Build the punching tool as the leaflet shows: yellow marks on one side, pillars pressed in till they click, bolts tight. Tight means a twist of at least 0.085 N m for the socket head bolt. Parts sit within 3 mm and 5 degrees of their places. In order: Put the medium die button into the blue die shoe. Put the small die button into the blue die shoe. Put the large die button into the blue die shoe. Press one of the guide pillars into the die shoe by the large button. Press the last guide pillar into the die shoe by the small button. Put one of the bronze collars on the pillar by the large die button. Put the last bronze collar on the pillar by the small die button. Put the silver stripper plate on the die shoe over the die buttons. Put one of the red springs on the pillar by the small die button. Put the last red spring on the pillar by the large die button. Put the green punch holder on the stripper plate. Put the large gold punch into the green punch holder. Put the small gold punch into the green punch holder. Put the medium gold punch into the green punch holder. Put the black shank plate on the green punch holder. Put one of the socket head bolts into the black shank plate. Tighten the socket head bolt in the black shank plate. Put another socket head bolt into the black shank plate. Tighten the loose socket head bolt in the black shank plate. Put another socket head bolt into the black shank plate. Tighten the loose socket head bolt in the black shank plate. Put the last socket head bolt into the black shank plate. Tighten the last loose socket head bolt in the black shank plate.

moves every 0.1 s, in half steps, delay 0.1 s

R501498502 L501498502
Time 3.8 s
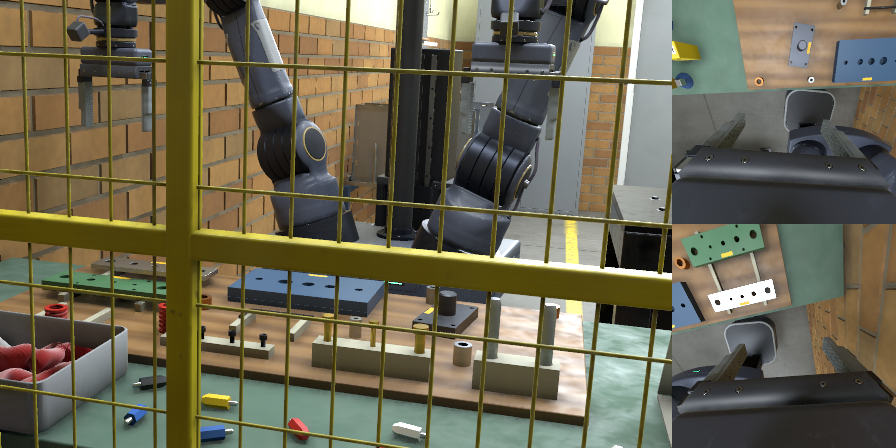C511 R412532604500600500408500539110e450468672 L565525557500600500408500539110e604467625

B505501506
B518504519
B532508535
B539510543
B536509539
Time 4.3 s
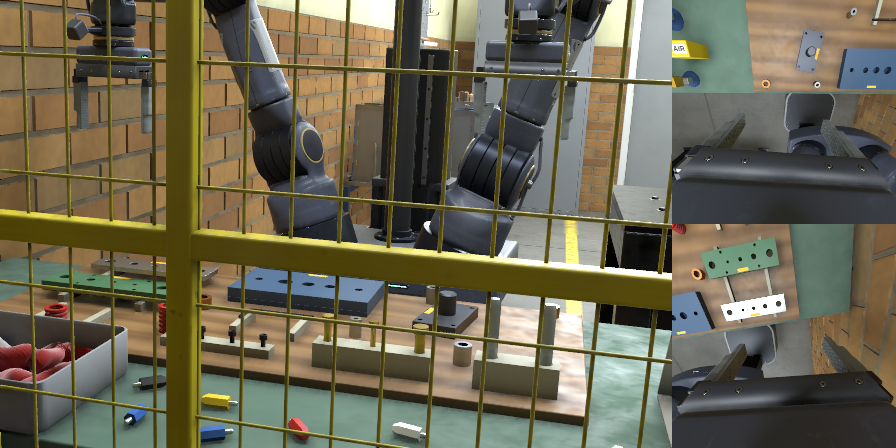C511 R415532583500600500405500531110e448468654 L572525549500600500405500531110e605467620

B523506525
R502496510 L502496510
hold
hold
hold
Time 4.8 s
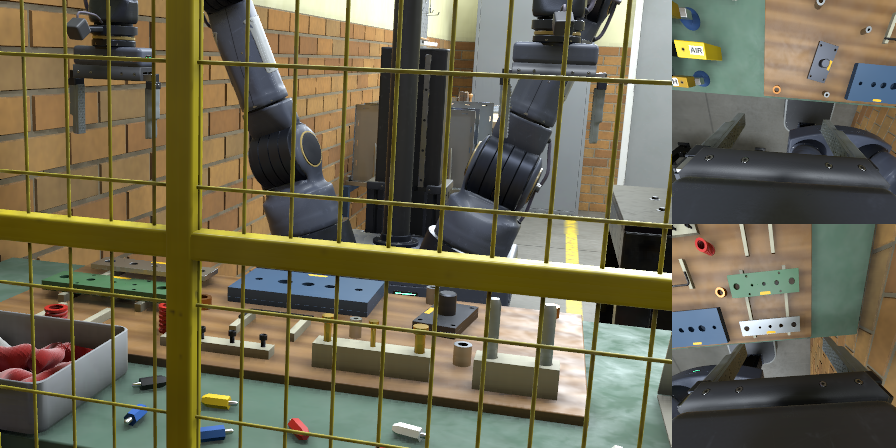C511 R419532573500600500404500527110e448468645 L576524546500600500404500527110e607467618

hold
hold
hold
hold
hold
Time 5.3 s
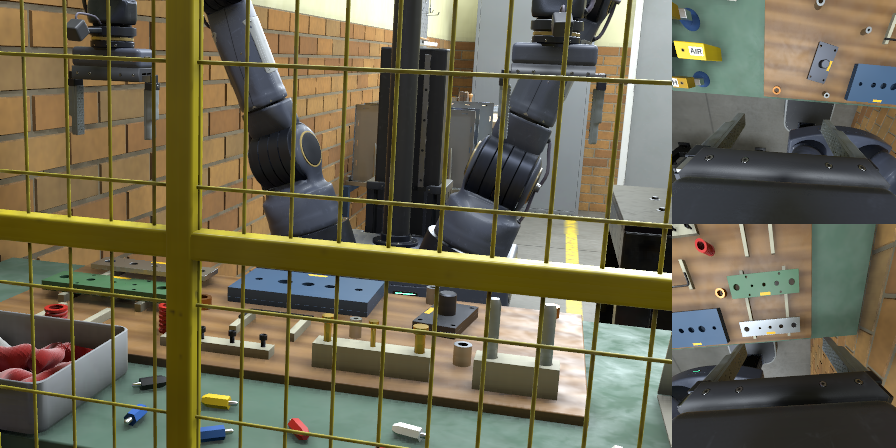C511 R418532572500600500404500527110e448468645 L576525545500600500404500527110e607467617

hold
R502492502 L500492502
R504486497500500500483 L497488505500500500486
R511494478 L479500509
R520512457500500500460 L460522516500500500463
R530532433500500500460 L439546522
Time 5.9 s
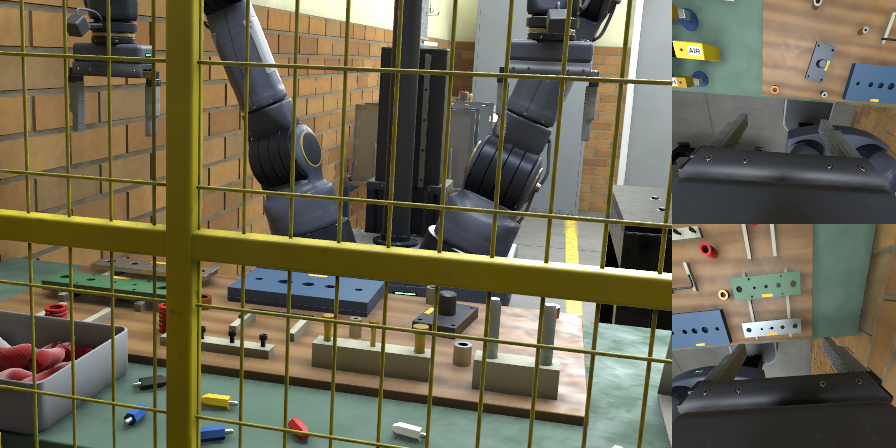C511 R420531569500600500404500527110e447468643 L573525546500600500404500527096e607467617

R536542420500500500460 L427562527500500500461
R539552413500500500460 L423572528
R538558415498500500460 L427576527500500502478
R535566424498500500468 L433580524
R532574430 L439584524
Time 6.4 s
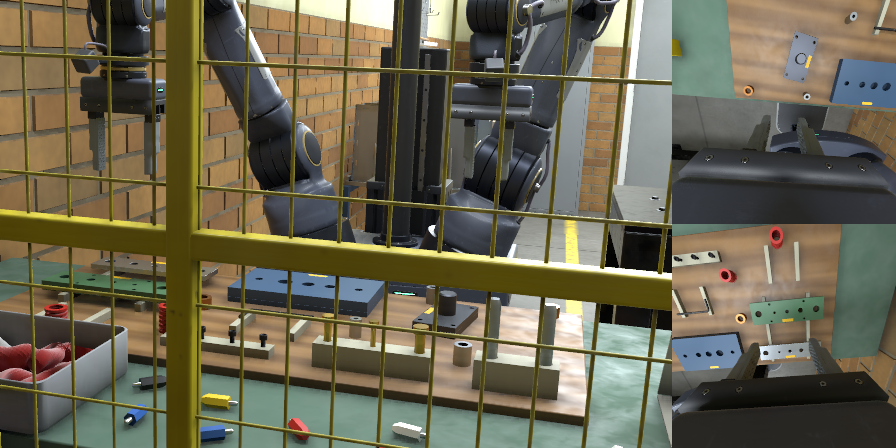C511 R429545547500600501404500527060e443474623 L554544552500600501404500527038e604467609

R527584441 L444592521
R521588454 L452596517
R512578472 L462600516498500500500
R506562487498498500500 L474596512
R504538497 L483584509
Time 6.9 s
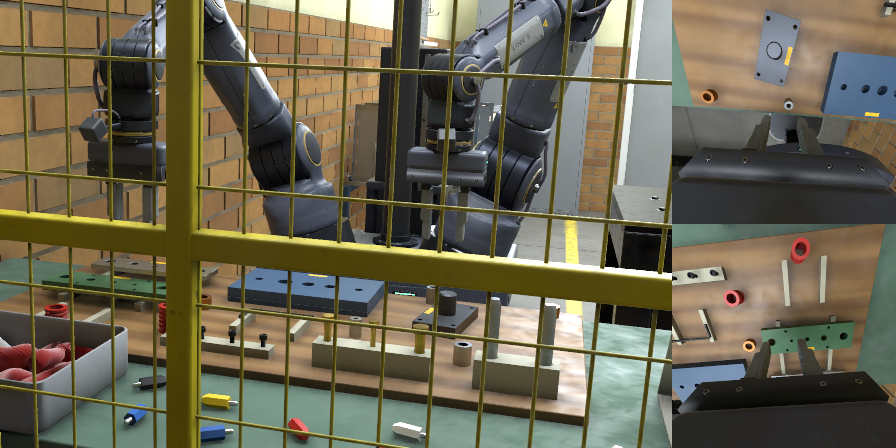C511 R434566536500600500404500526038e441481610 L542569556501600500404501527038e596468595

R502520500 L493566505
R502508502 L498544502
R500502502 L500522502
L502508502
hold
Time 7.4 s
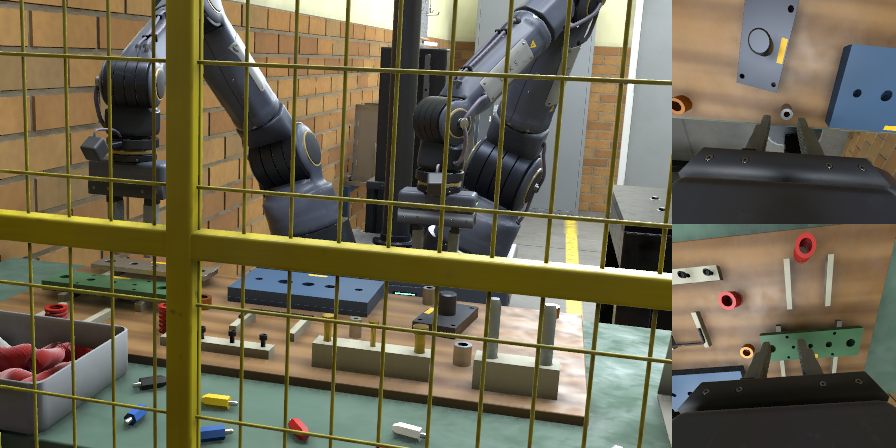C511 R434569536500600500403500526038e441481609 L541579557500600500404500527038e592469588

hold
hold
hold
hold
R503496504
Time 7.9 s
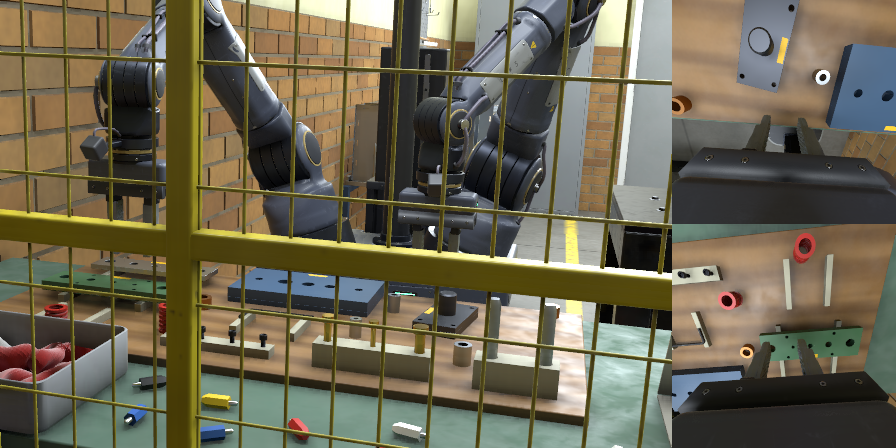C511 R434569536500600500403500526038e441481609 L541579557500600500404500527038e592469588

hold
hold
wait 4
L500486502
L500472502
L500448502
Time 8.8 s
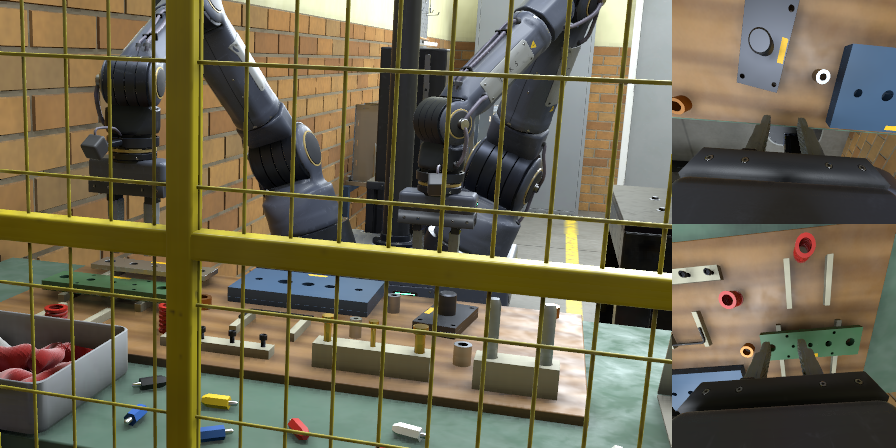C511 R434568536500600500403500526038e441481609 L541578557500600500404500527038e592469588

L502434502
L502432502
L500444502
L500466502
L500480502
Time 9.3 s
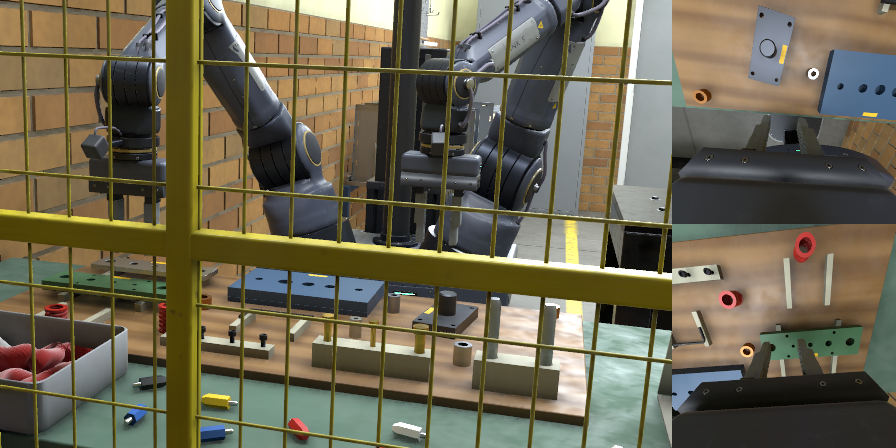C511 R434568536500600500403500526038e441481609 L541563557500600500404500527038e597467598

L500490502
hold
hold
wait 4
L495502495500510500500
L486504490500522500500
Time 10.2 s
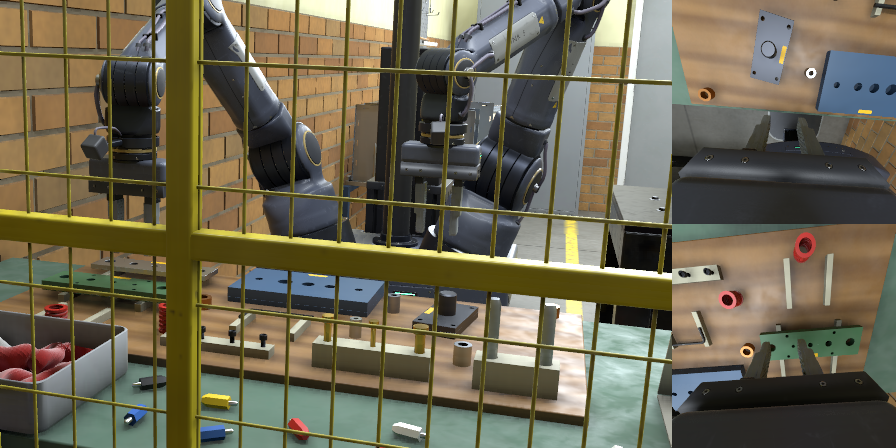C511 R434568536500600500403500526038e441481609 L541562557500600500404500527038e597467598

L481506485500532500500
L479508483500534500500
L479508483500536500500
L477510483500538500500
L479512483500538502500
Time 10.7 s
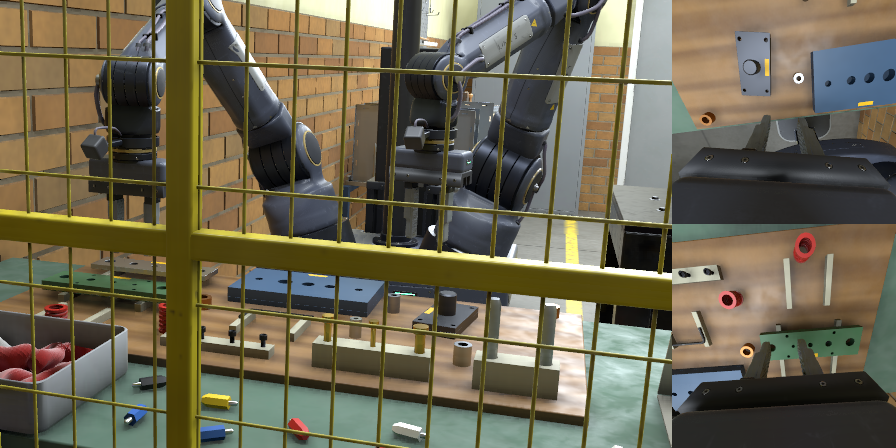C511 R434568536500600500403500526038e441481609 L536564552500600500415500553038e593468590

L479514483498536502500
L481514483498536500500
L480514487500538500500
L482516487500538500500
L482518487498536500500
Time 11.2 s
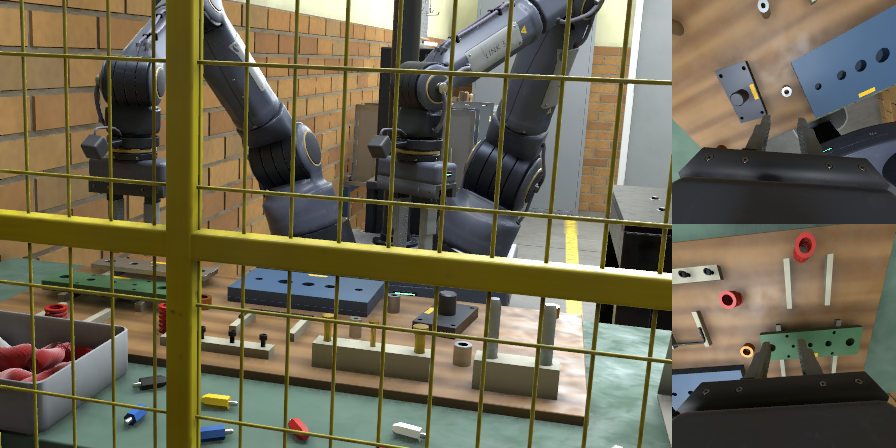C511 R434568536500600500403500526038e441481609 L530567548500600501438499578038e589471583

L484520486498536500500
L484522488500538500500
L488524490500538500500
L489526492500536500500
L493526495500536500500
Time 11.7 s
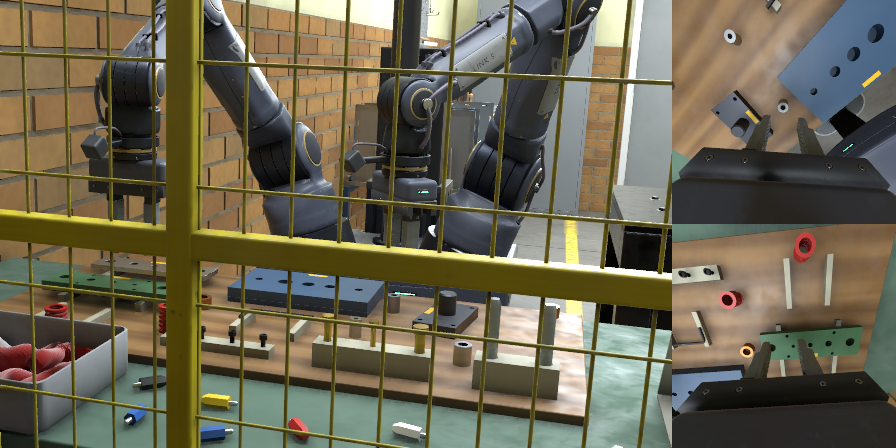C511 R434568536500600500403500526038e441481609 L526573544500600500466500594038e586475575

L495528497500534500500
L498522500498524500500
L500516502498512502500
L500508502500504502500
L502502502500502500500
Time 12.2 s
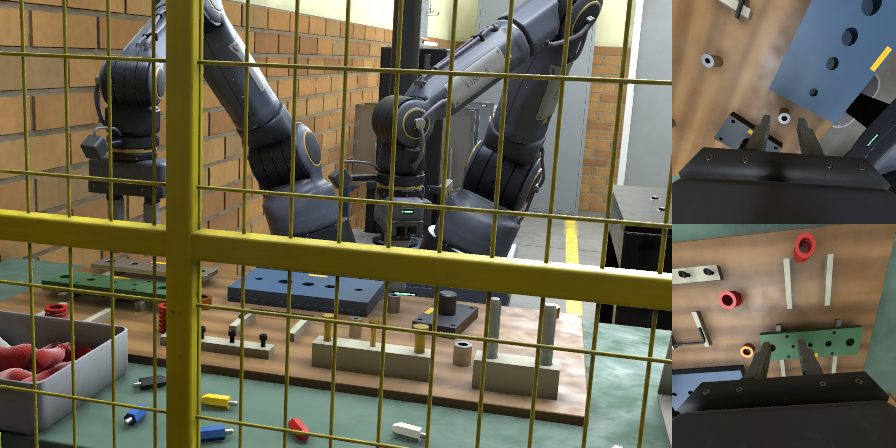C511 R434568536500600500403500526038e441481609 L525579544500600500487500599038e585477572

hold
hold
hold
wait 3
L502510502500500500497
L502520502
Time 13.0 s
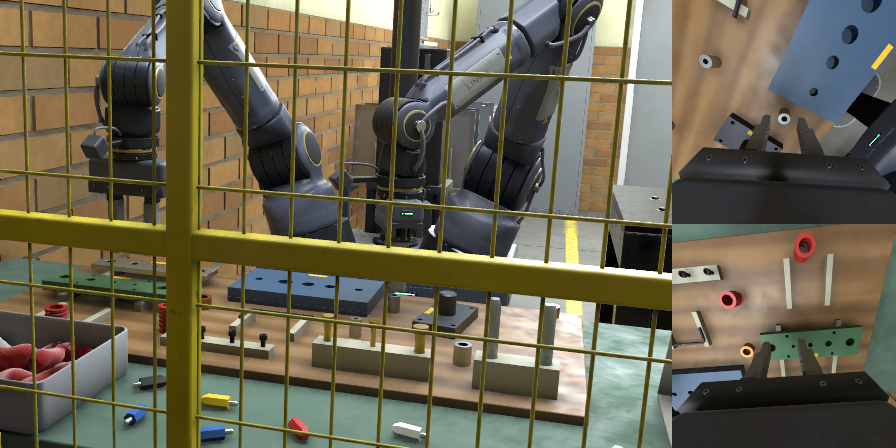C511 R434568536500600500403500526038e441481609 L525579543500600500487500599038e584477572

L502524502500500500507
L500520502
hold
hold
hold
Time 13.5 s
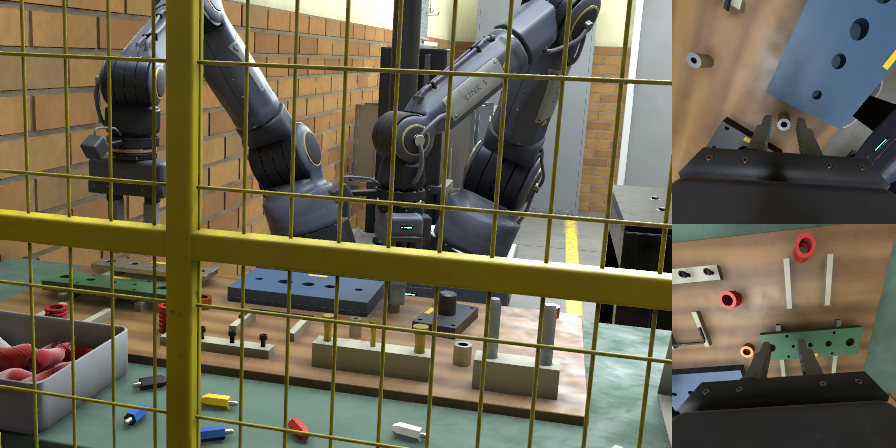C511 R434568536500600500403500526038e441481609 L526584544500600500487500599035e583478570

L502500502500500500465
hold
hold
L500498502
hold
hold
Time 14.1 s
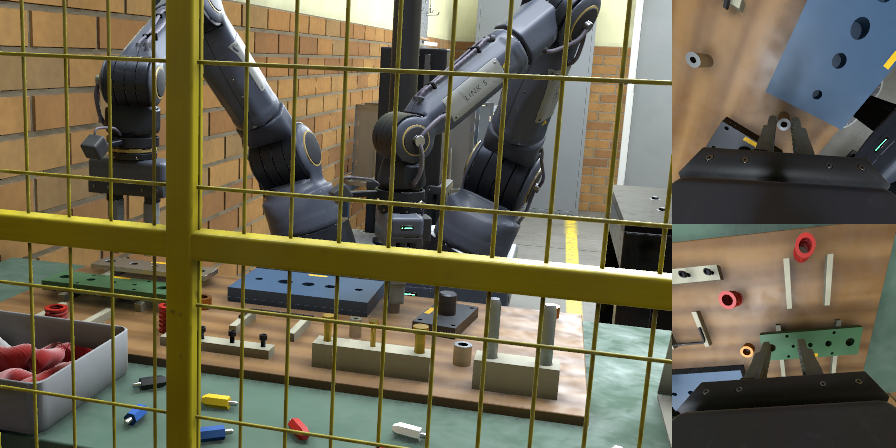C511 R434568536500600500403500526038e441481609 L526584544500600500487500599018e583478569

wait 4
L502486500
L500472502500496500500
L495462505500484500500
L489462508500472500500
L479466509500466500500
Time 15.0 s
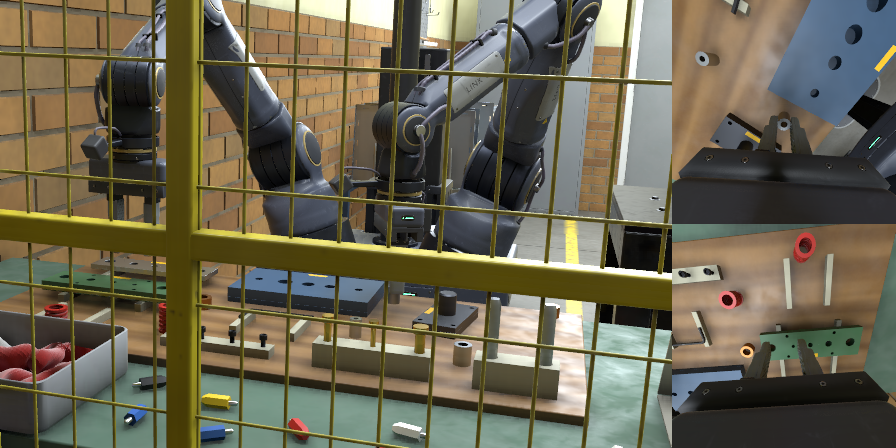C511 R434568536500600500403500526038e441481609 L525579544500600500480500598017e584476573

L472470512500464500500
L468476515500462500500
L464480518500462500500
L462484518500462500500e477500497
L462488518500464500500
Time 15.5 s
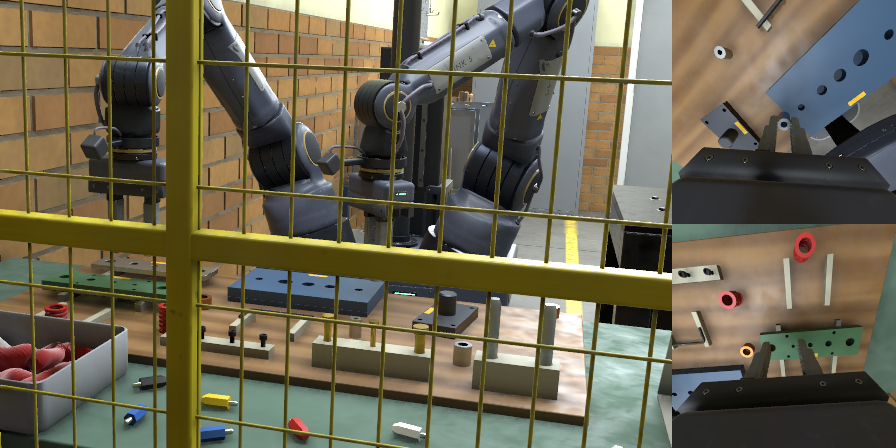C511 R434568536500600500403500526038e441481609 L517572547500600500450500586017e578474575

L462492518500464502500
L462492518500464502500
L463494520500462500500
L461496520500464500500
L460498518500464500500
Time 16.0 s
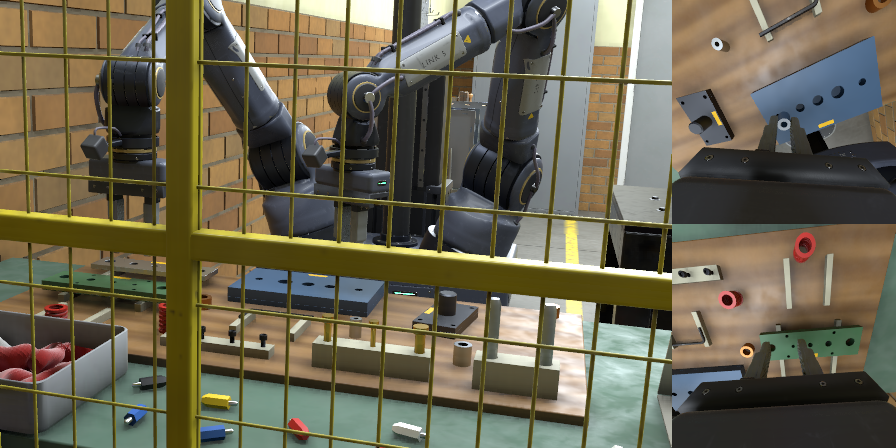C511 R434568536500600500403500526038e441481609 L508571551500600500427500568017e573474575

L460500518500462500500
L462504518500462500500
L464508518500464502500
L468514515500466502500
L476520512498468500500
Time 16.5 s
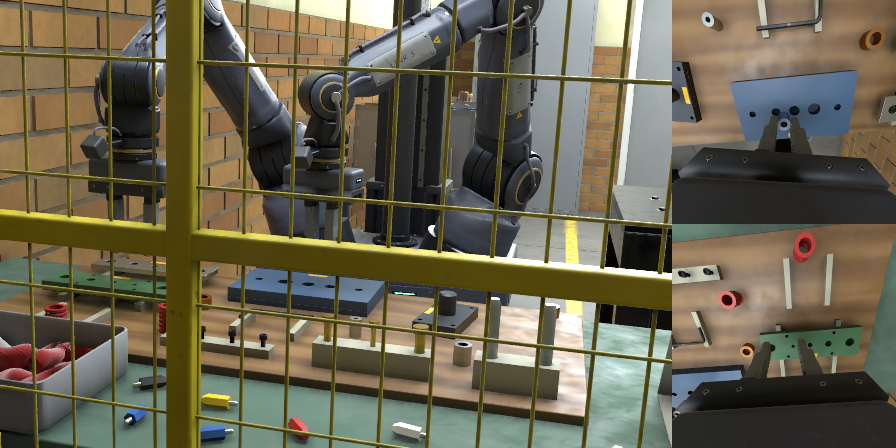C511 R434568536500600500403500526038e441481609 L497572556500600501407500537017e561475576

L487520508498480500500
L495516505
L502508502
hold
hold
